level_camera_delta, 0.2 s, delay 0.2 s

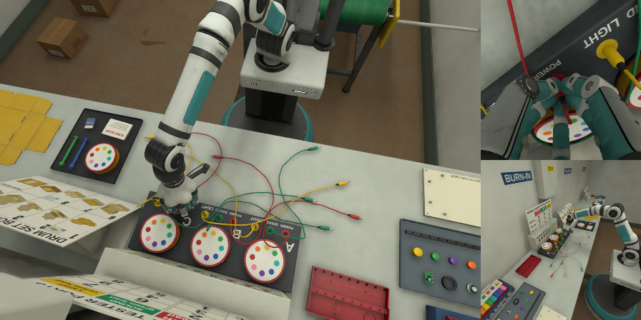R -220 752 165, -7 96 -28, -23 -29 -93, 8, tips 0 -12 147, 11 -4 147, 7 9 147, -6 9 148, -11 -4 147. Base. Camera 819, -5 92 39, 100 6 0

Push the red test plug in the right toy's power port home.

R502511502500500500528t500530476i463512464m475467462r525466462l540513462 B500500500
